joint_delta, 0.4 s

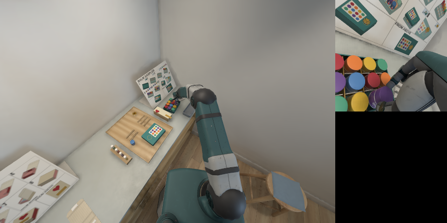R joints -17 60 72 11 -11, 740 221 73, 5 -10 -99, 90 43 0, 16, tips 14 25 124, 15 67 126, 6 45 64. Torso joints 689. Base. Head 9 51. Camera 15 185 815, 62 10 -78, 16 -99 0

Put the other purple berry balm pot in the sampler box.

R500533486481500485t502507498i501493498m500500500 B500500500
